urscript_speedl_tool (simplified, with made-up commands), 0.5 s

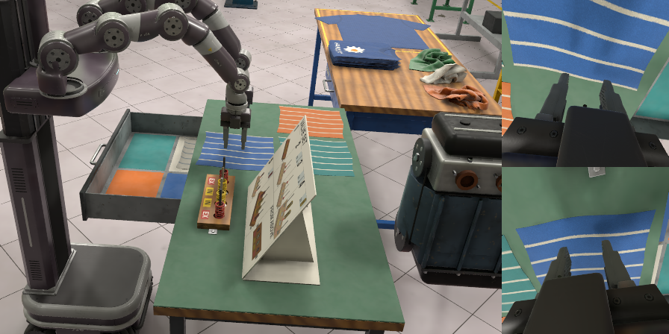R -5 835 1566, 0 100 0, -100 0 3, 46. L 3 837 1760, 0 100 0, -100 0 3, 46. Base. Camera 1732, 3 51 86, 100 -6 0

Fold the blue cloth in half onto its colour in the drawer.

right: speedl(in_tool([0.001, 0.008, 0.085, 0.00, -0.01, 0.06]), a=5)
right: rq_move(129)
left: speedl(in_tool([0.001, -0.004, 0.082, 0.01, 0.00, 0.07]), a=5)
left: rq_move(129)
set_base([0.000, 0.000, 0.000])
